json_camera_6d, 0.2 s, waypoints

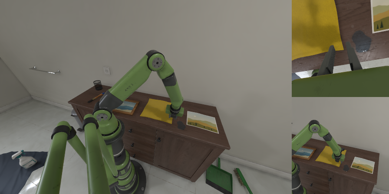R 203 157 741, 11 58 80, 94 19 -27, 32. Camera 604, 0 -82 -57
{"arm": {"position": [0.203, 0.157, 0.741], "rotation": [0.310, -0.789, 0.531, 0.944, 0.191, -0.268], "gripper": 0.032}}

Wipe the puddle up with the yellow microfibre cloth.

{"arm": {"position": [0.203, 0.157, 0.740], "rotation": [0.312, -0.788, 0.531, 0.944, 0.192, -0.269], "gripper": 0.032}}
